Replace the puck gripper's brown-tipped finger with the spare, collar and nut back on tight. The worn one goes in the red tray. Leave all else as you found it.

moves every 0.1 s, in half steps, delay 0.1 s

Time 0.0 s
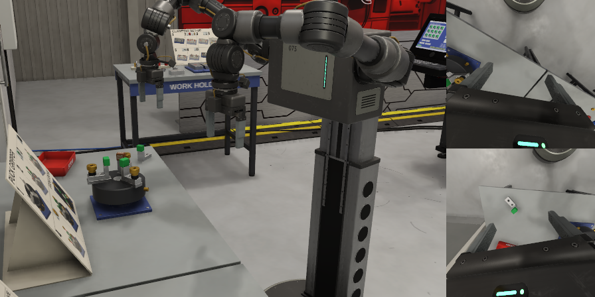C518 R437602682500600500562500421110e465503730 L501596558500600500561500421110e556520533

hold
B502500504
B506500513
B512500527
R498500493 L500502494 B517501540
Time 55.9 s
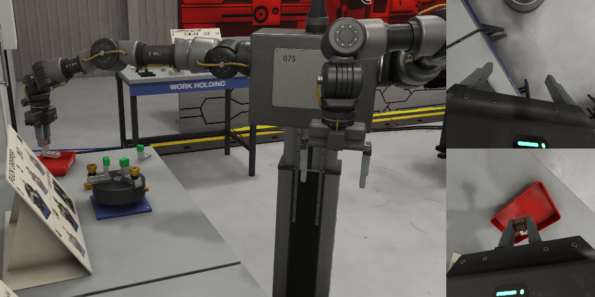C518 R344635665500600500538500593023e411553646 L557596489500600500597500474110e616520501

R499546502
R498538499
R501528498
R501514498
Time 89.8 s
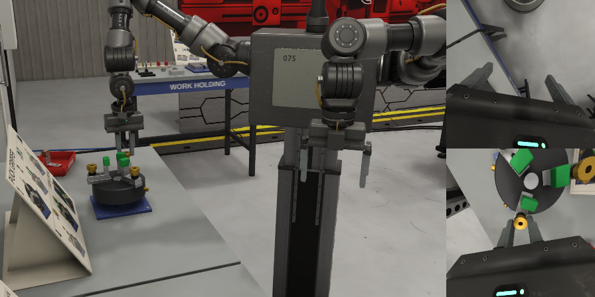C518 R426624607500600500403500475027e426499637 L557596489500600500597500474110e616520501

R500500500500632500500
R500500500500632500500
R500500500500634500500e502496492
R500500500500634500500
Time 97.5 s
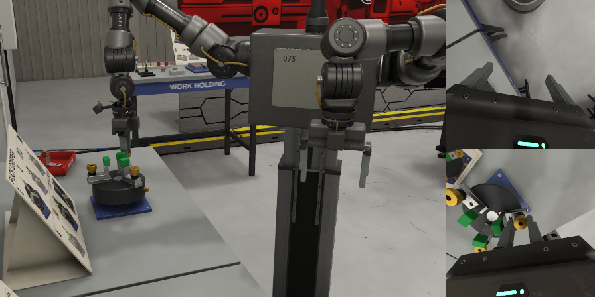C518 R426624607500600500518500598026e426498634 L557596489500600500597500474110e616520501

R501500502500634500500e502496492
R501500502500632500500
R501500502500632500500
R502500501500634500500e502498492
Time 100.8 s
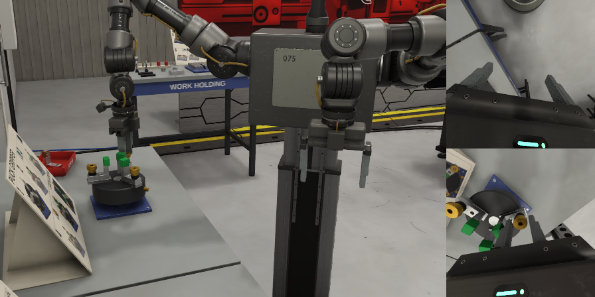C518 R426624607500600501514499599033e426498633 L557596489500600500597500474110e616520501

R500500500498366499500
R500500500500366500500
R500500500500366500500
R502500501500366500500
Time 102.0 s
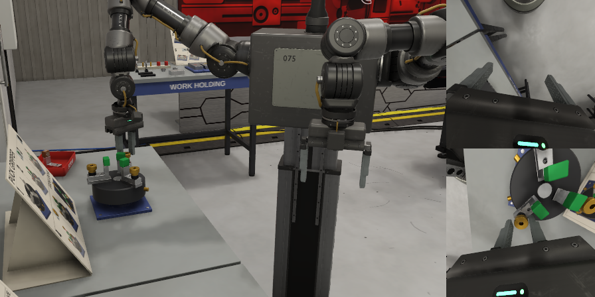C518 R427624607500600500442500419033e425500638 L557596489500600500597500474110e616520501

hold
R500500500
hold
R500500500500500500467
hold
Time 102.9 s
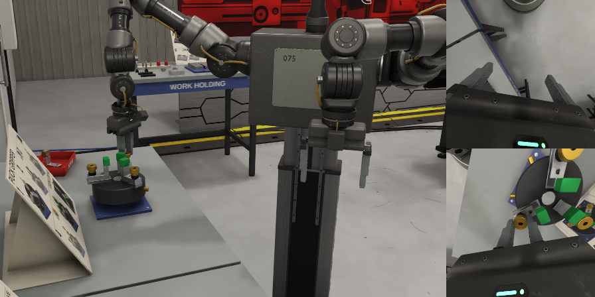C518 R426624607500600500456500410027e425500638 L557596489500600500597500474110e616520501

R499500502500614500500
R499500502500632500500
R499500502500636500500
R499500502500634500500e503494490
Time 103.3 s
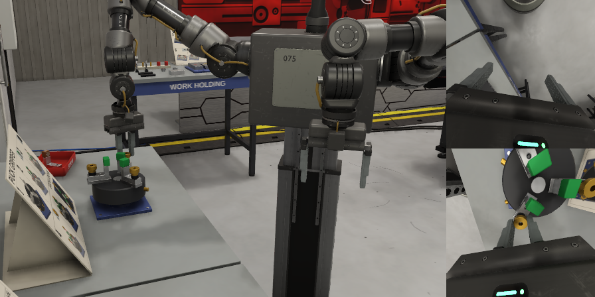C518 R426624607500600500411500454026e425500637 L557596489500600500597500474110e616520501

R501500502500632500500
R501500502500634500500
R501500502500632500500
R501500502500632500500e501494488
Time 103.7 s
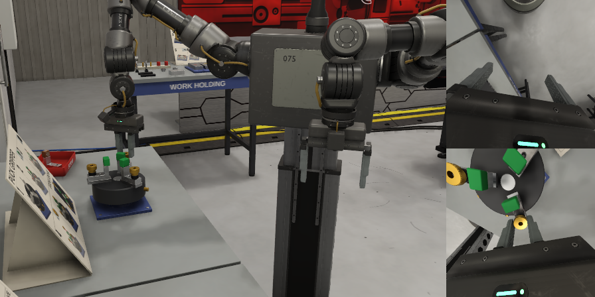C518 R426624607500600500408500540026e426499636 L557596489500600500597500474110e616520501

R501500502500632500500
R501500502501634498500
R501500502501634498500
R501500502500634500500e503496490
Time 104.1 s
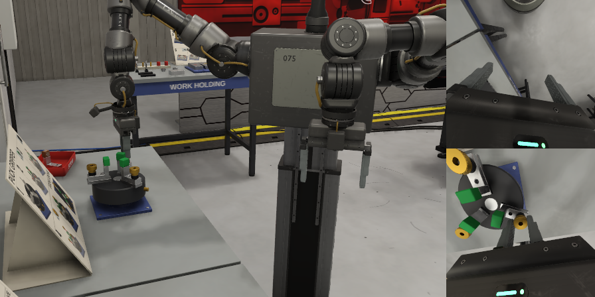C518 R426624607500600500473500596026e426498634 L557596489500600500597500474110e616520501

R502500501500634500500
R502500501500632500500
R502500501500634500500e502496492
R502500501500634500500
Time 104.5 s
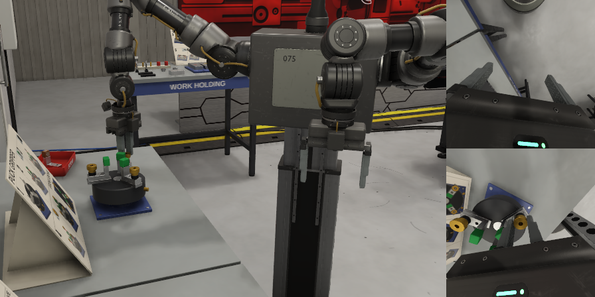C518 R426624607500600500558500581026e426498633 L557596489500600500597500474110e616520501

R502500501500634500500
R502500501500634500500e500496492
R502500501500634500500
R500500500500632500500
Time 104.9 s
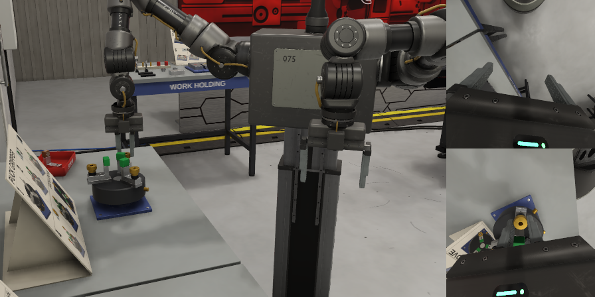C518 R426625607500600500600500505026e427497632 L557596489500600500597500474110e616520501

R500500500500634500500e502496494
R500500500500634500500
R500500500500606500500
R500500500500558500500
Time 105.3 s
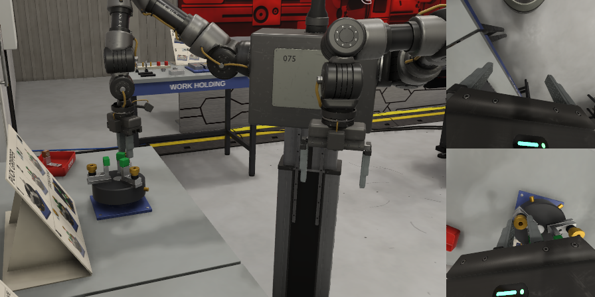C518 R426625607500600500566500425026e427497630 L557596489500600500597500474110e616520501

hold
hold
hold
R500500500500500500510
R500500500500500500506
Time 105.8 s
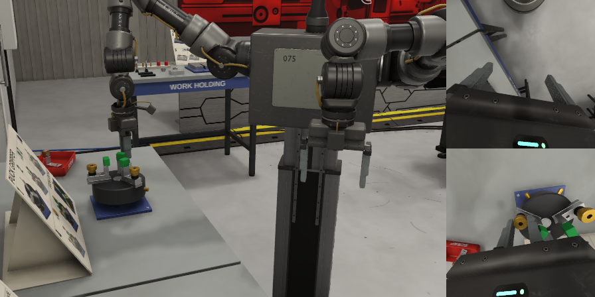C518 R426625607500600500545500411026e427497630 L557596489500600500597500474110e616520501

hold
hold
R501498502500474500500
R501498502500426500500e500498500
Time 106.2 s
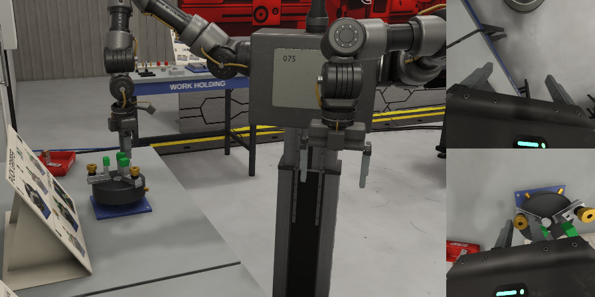C518 R426625607500600500545500411032e427497630 L557596489500600500597500474110e616520501

R500498500500386500500
R500500500500370500500
R500500500500366500500e500504506
R500500500500368500500
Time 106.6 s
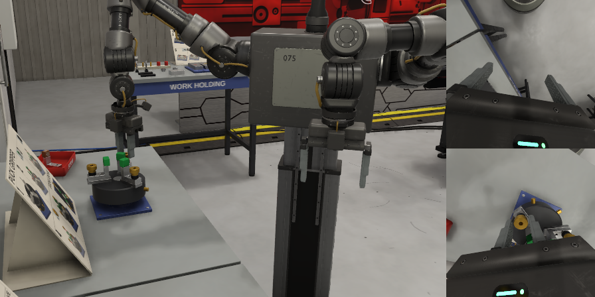C518 R426624607500600500589500455032e427497631 L557596489500600500597500474110e616520501

R500500500500368500500
R502500499500366500500e498502506
R502500501500366500500
R500498500500366500500
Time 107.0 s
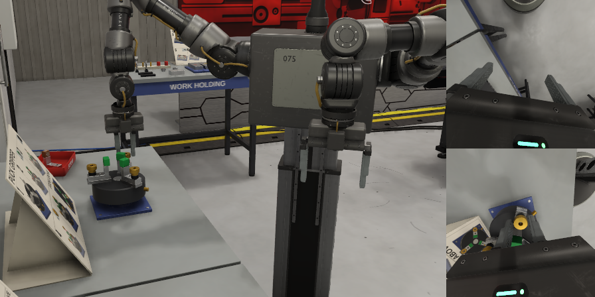C518 R426624607500600500595500530032e426497633 L557596489500600500597500474110e616520501

R500498500500366500500e498502506
R500500500500366500500
R500500500500368500500
R500500500500368500500e498502506
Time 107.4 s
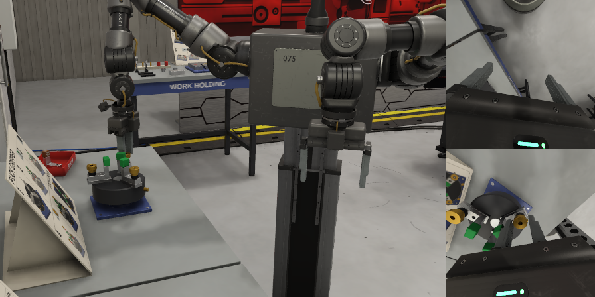C518 R427624607500600500525500597032e426498634 L557596489500600500597500474110e616520501

R500498500500368500500
R500500500500366500500
R500500500500366500500e500502506
R500500500500366500500
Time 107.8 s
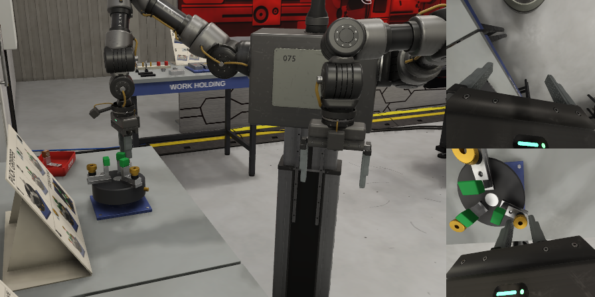C518 R426624607500600500441500581032e426499635 L557596489500600500597500474110e616520501

R502498501500366500500
R502498499500366500500e498502506
R500500500500388500500
R500500500500422500500
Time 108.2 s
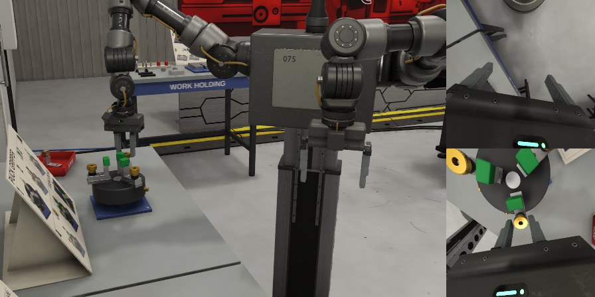C518 R427624607500600500400500504032e426499636 L557596489500600500597500474110e616520501

R500500500501460498500
hold
R500500500500496500500
hold
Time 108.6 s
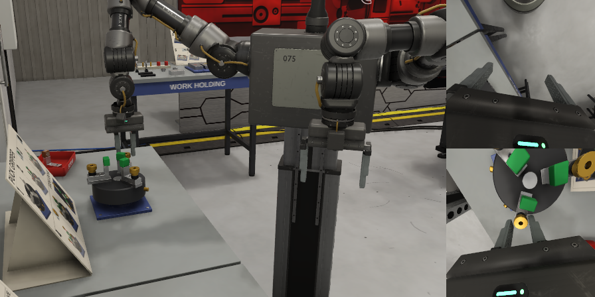C518 R426624607500600500405500468032e426499637 L557596489500600500597500474110e616520501

hold
R500500500500502500467
hold
R500500500500500500500
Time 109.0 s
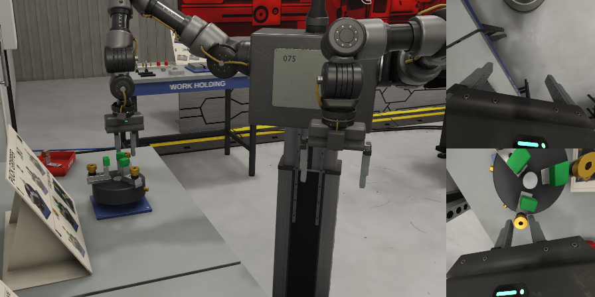C518 R426624607500600500405500468032e425500637 L557596489500600500597500474110e616520501

hold
R502498501500508500500
R502498501500550500500
R502498501500596500500e502494492
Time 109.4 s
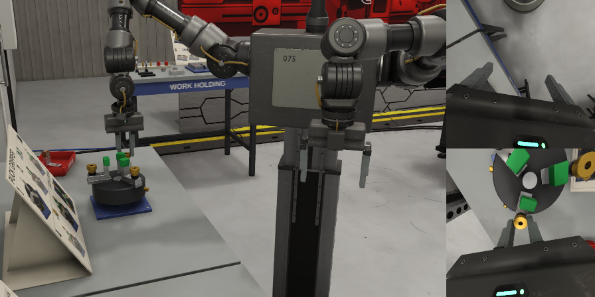C518 R426624607500600500405500469026e425500637 L557596489500600500597500474110e616520501

R502498501500624500500
R500500500500630500500
R500500500500634500500e502496494
R500500500500634500500
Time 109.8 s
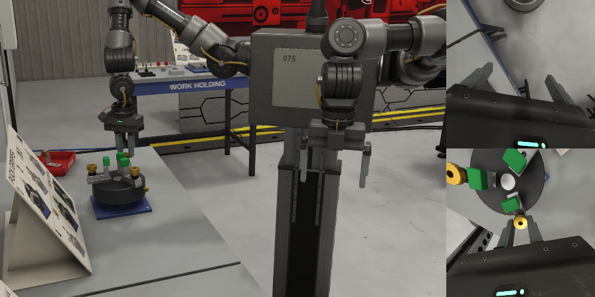C518 R426624607500600500404500530026e426499636 L557596489500600500597500474110e616520501

R500500500500634500500
R500500500500634500500e502494492
R500500500500634500500
R499500502500634500500
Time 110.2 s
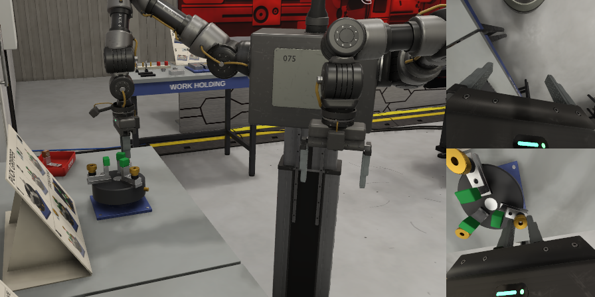C518 R426624607500600500474500597026e426498635 L557596489500600500597500474110e616520501

R499500502500634500500
R499500502500632500500e503494490
R499500502500632500500
R499500502500632500500
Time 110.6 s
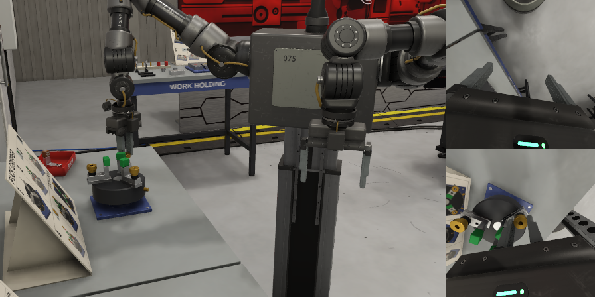C518 R426625607500600500559500580026e426498633 L557596489500600500597500474110e616520501

R499500502500632500500
R499500502500634500500e503496488
R501500502500634500500
R501500502500632500500
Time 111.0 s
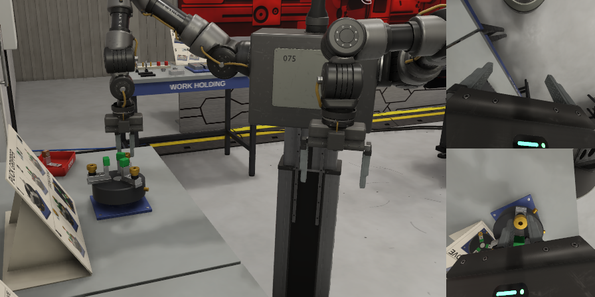C518 R426625607500600500600500504026e426497632 L557596489500600500597500474110e616520501

R501500502501628498500
R501500502501618498500
R500500500500580500500
hold
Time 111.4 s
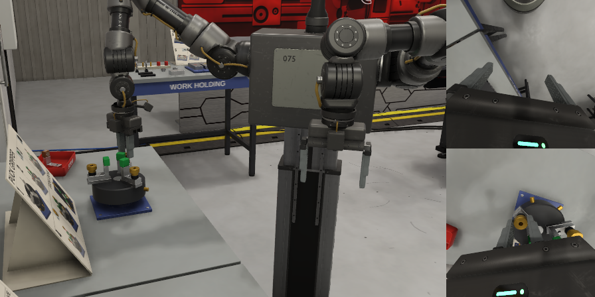C518 R427625607500600500571500429027e427497631 L557596489500600500597500474110e616520501

R498500499500508500500
hold
hold
R500500500500518500500e502496492
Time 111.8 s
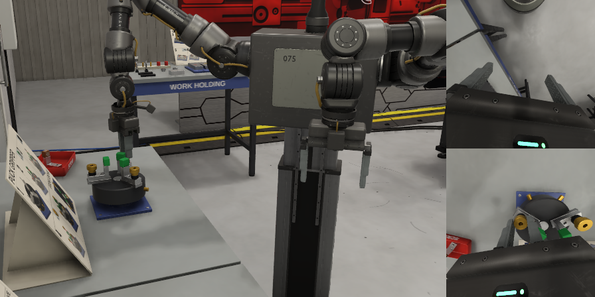C518 R427625607500600500558500419026e427497631 L557596489500600500596500474110e616520501

R500500500500532500500
R500500500500528500500
hold
R500500500500506500500
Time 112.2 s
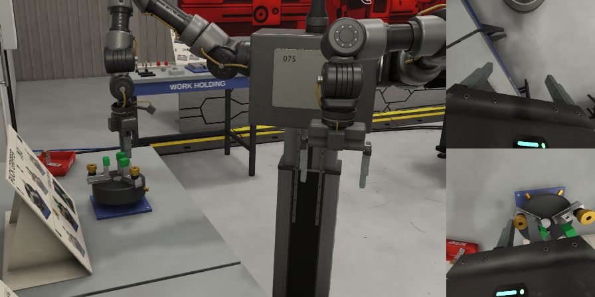C518 R427625607500600500547500412026e427496630 L557596489500600500597500474110e616520501

hold
hold
R500500500500504500510
R500500500500504500508
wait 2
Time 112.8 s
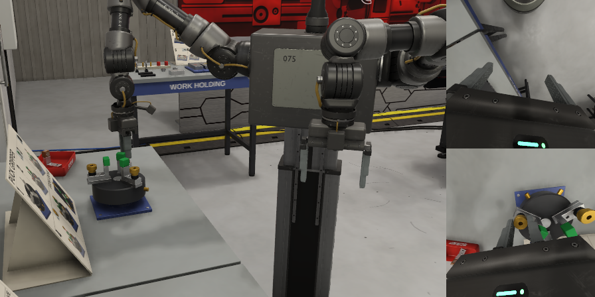C518 R426625607500600500546500411027e427496630 L557596489500600500597500474110e616520501

hold
hold
R501490502
R501472502
R500448500
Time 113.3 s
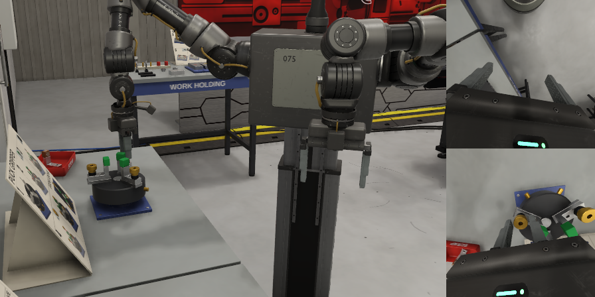C518 R426625607500600500545500411034e427496630 L557596489500600500597500474110e616520501

R501424498500498500500
R502408499500492500500e563438544
R502400501500484500500e562452577
R502406501500478500500e553472589
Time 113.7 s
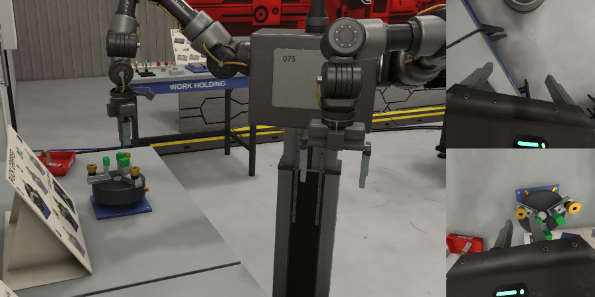C518 R426611607500600500547500412034e437485634 L557596489500600500597500474110e616520501

R499420502500476500500e543482572
R500440500500478500500e530490552
R498458499500482500500e520496532
R501476498501488498500e511500520
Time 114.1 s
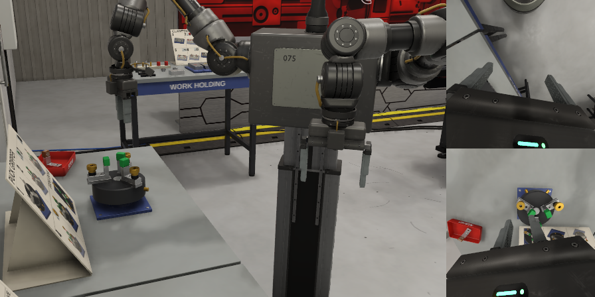C518 R427596607500600500558500418034e446480648 L557596489500600500597500474110e616520501

Re504502507
R500496500502498501500
hold
hold
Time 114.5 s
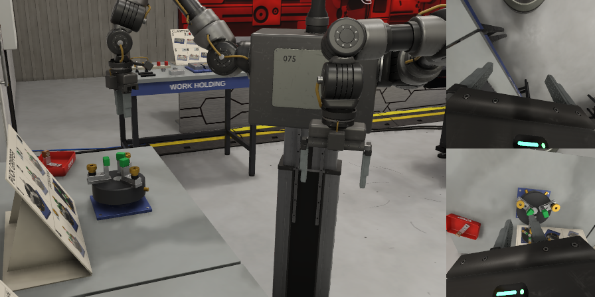C518 R427592607500600500563500423034e447480651 L557596489500600500597500474110e616520501

hold
hold
hold
hold
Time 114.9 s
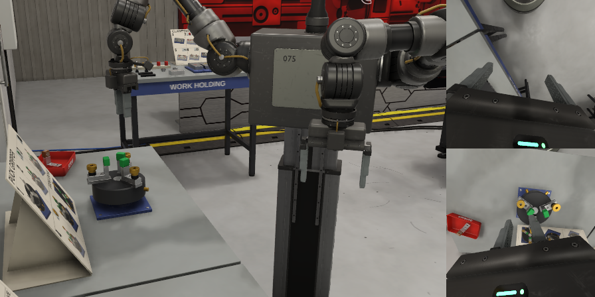C518 R427592607500600500563501423034e448480651 L557596489500600500597500474110e616520501

hold
hold
hold
hold
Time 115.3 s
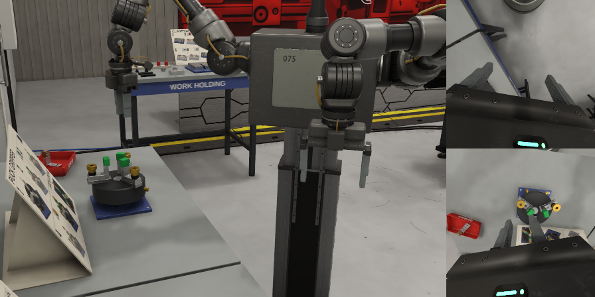C518 R426592607500600500563500423034e448480651 L557596489500600500597500474110e616520501

done
